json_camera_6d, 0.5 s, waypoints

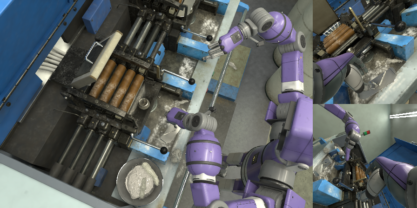R 206 -196 935, -70 24 67, -49 52 -70, 40, tips 15 9 124, 15 84 126, 6 43 74, -10 41 66. L 89 74 1022, 1 38 93, 81 54 -23, 32, tips 15 -23 124, 24 -70 125, 6 -70 125, -10 -40 66. Base. Camera 1067, -1 -38 -93
{"right": {"position": [0.206, -0.196, 0.935], "rotation": [0.517, 0.819, 0.248, -0.494, 0.522, -0.695], "gripper": 0.040, "thumb": [0.015, 0.009, 0.124], "index": [0.015, 0.084, 0.126], "middle": [0.006, 0.043, 0.074], "ring": [-0.010, 0.041, 0.066]}, "left": {"position": [0.089, 0.074, 1.022], "rotation": [0.587, -0.752, 0.300, 0.809, 0.541, -0.228], "gripper": 0.032, "thumb": [0.015, -0.023, 0.124], "index": [0.024, -0.070, 0.125], "middle": [0.006, -0.070, 0.125], "ring": [-0.010, -0.040, 0.066]}, "base": [0.000, 0.000, 0.000]}

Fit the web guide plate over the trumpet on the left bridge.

{"right": {"position": [0.206, -0.196, 0.935], "rotation": [0.517, 0.819, 0.248, -0.494, 0.522, -0.695], "gripper": 0.040, "thumb": [0.015, 0.009, 0.124], "index": [0.015, 0.084, 0.126], "middle": [0.006, 0.043, 0.074], "ring": [-0.010, 0.041, 0.065]}, "left": {"position": [0.089, 0.103, 1.091], "rotation": [0.587, -0.751, 0.300, 0.809, 0.541, -0.228], "gripper": 0.032, "thumb": [0.015, -0.023, 0.124], "index": [0.024, -0.071, 0.125], "middle": [0.006, -0.070, 0.125], "ring": [-0.010, -0.040, 0.067]}, "base": [0.000, 0.000, 0.000]}
